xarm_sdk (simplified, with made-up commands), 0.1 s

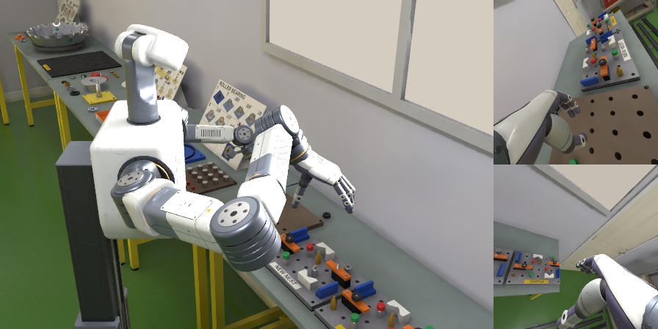R 460 -150 454, 0 0 -100, 100 0 0, 96, tips 15 -12 123, 21 106 124, 4 106 125, -13 107 122, -28 104 102. L 361 525 104, 2 -2 -100, -86 51 -2, 39, tips 15 -20 125, 24 -74 125, 6 -74 125, -10 -40 66, -22 -39 60. Base. Camera 295 -1302 1126, 0 90 -44, 100 0 -1
right.set_servo_cartesian([460.3, -150.2, 454.4, 180.0, -0.1, 90.0])
right.set_gripper_position(850)
right.move_thumb(15.0, -11.9, 123.1)
right.move_index(21.1, 105.6, 124.2)
right.move_middle(4.0, 106.2, 125.3)
right.move_ring(-12.5, 106.7, 121.6)
right.move_little(-28.1, 104.4, 102.2)
left.set_servo_cartesian([360.9, 525.3, 104.3, -178.6, -0.3, -120.9])
left.set_gripper_position(346)
left.move_thumb(15.0, -19.9, 124.5)
left.move_index(23.7, -74.0, 125.0)
left.move_middle(6.4, -73.9, 125.3)
left.move_ring(-10.0, -40.0, 65.9)
left.move_little(-21.6, -38.7, 59.8)
base.move(0.0, 0.0, 0.0)

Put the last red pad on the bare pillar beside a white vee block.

right.set_servo_cartesian([460.5, -150.0, 454.0, 180.0, 0.0, 89.9])
right.move_thumb(14.9, -11.9, 123.1)
left.set_servo_cartesian([341.3, 580.0, 97.3, -178.6, -0.3, -125.9])
left.set_gripper_position(347)
left.move_thumb(15.3, -20.2, 124.5)
left.move_index(23.7, -74.1, 125.0)
left.move_middle(6.4, -73.7, 125.2)
left.move_ring(-10.1, -40.4, 65.5)
left.move_little(-21.4, -38.7, 59.9)
base.move(-0.1, 0.2, 0.0)
